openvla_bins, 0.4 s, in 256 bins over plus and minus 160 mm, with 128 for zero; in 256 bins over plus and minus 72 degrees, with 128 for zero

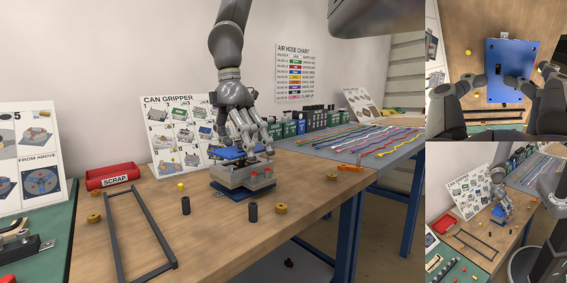R 63 14 533, 10 98 16, 54 8 -84, 29, tips 0 -28 158, 30 96 176, 0 25 161, -30 94 176. Base. Camera 241, -6 -97 -22

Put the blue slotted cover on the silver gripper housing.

128 134 129 129 128 129 25 128 128 129 128 127 129 128 128 128 128 128 128 128 128 128
